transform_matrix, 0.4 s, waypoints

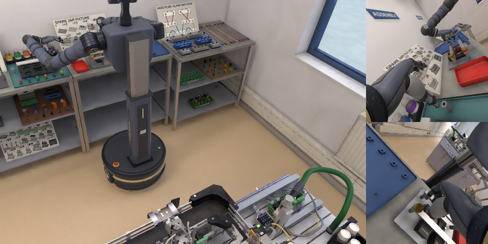R 502 -72 89, -1 -1 -100, -97 -25 1, 3, tips 12 38 122, 15 68 125, 7 44 72, -10 40 63, -22 40 56. L 580 329 144, 15 -48 -86, -25 83 -50, 96, tips 15 12 123, 21 -106 124, 4 -106 125, -13 -107 122, -28 -104 102. Base. Camera -1597 701 1247, 61 -45 -65, -53 -84 8
right matrix: 0.246 -0.969 -0.006 0.502 -0.969 -0.246 -0.007 -0.072 0.006 0.008 -1.000 0.089; gripper: 0.003; thumb: 0.012 0.038 0.122; index: 0.015 0.068 0.125; middle: 0.007 0.044 0.072; ring: -0.010 0.040 0.063; little: -0.022 0.040 0.056
left matrix: -0.956 -0.253 0.150 0.580 -0.294 0.826 -0.481 0.329 -0.002 -0.504 -0.864 0.144; gripper: 0.096; thumb: 0.015 0.012 0.123; index: 0.021 -0.106 0.124; middle: 0.004 -0.106 0.125; ring: -0.013 -0.107 0.122; little: -0.028 -0.104 0.102
base: 0.000 0.000 0.000

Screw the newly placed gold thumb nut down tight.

right matrix: 0.238 -0.971 -0.001 0.507 -0.971 -0.238 -0.006 -0.074 0.006 0.002 -1.000 0.088; gripper: 0.031; thumb: 0.019 0.010 0.125; index: 0.015 0.070 0.126; middle: 0.007 0.044 0.073; ring: -0.010 0.040 0.065; little: -0.022 0.039 0.059
left matrix: -0.956 -0.254 0.149 0.582 -0.294 0.826 -0.481 0.328 -0.001 -0.503 -0.864 0.143
